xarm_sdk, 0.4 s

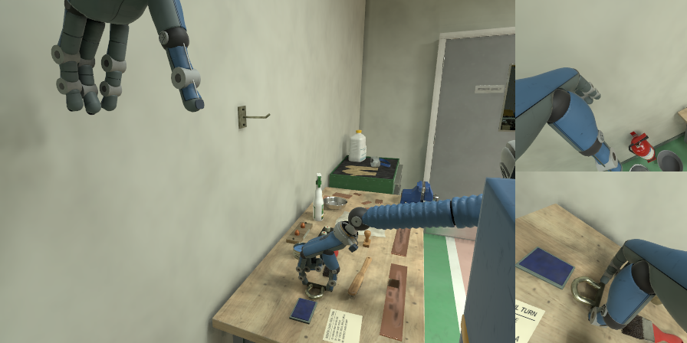R 505 -752 26, 0 0 -100, 100 0 0, 43, tips 26 26 198, 27 121 200, 11 70 106, -19 66 94. L 595 -88 756, 0 0 -100, -100 0 0, 154, tips 26 17 196, 37 -167 199, 7 -168 200, -22 -168 194. Camera 218 278 772, 44 -86 -27, -90 -44 -4
right.set_servo_cartesian([505.4, -752.0, 26.2, -180.0, -0.1, 89.8])
right.set_gripper_position(240)
right.move_thumb(26.5, 26.2, 198.0)
right.move_index(26.7, 121.1, 199.6)
right.move_middle(10.9, 69.8, 106.0)
right.move_ring(-18.6, 66.3, 93.8)
left.set_servo_cartesian([594.6, -87.7, 756.1, 179.9, 0.1, -90.0])
left.set_gripper_position(850)
left.move_thumb(26.4, 17.3, 196.4)
left.move_index(37.1, -167.0, 198.5)
left.move_middle(7.1, -167.7, 199.6)
left.move_ring(-22.1, -168.5, 193.7)

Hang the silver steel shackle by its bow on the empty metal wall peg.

right.set_servo_cartesian([505.7, -751.6, 37.1, -179.9, -0.1, 89.8])
right.set_gripper_position(159)
right.move_thumb(28.6, 58.1, 192.7)
right.move_index(30.8, 89.4, 193.5)
right.move_middle(11.0, 72.1, 100.8)
right.move_ring(-18.6, 68.0, 90.1)
left.set_servo_cartesian([594.7, -87.9, 756.0, 180.0, 0.1, -90.0])
